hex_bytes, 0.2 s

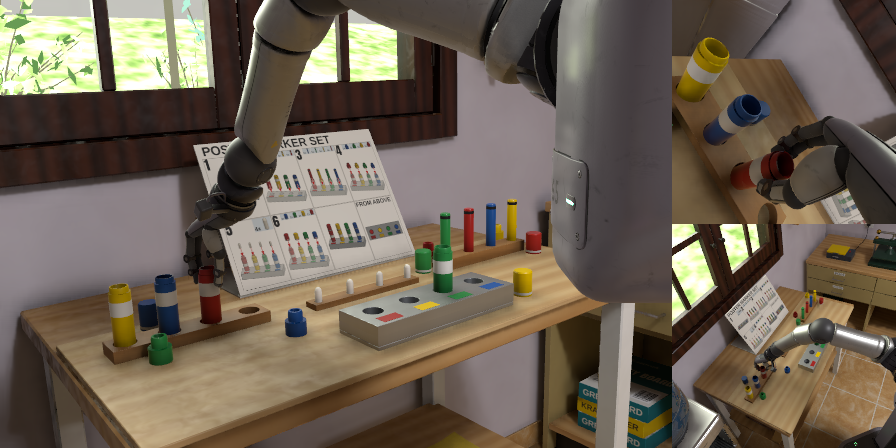R -200 270 925, 0 100 0, -75 0 66, 26, tips 12 18 105, 20 57 106, 5 56 106, -8 34 55. Base. Camera 365, -1 21 98, 100 4 0

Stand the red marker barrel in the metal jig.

800800800800800800E5680C8BC7D27F57B07E78007BE7D98008007E5800800800
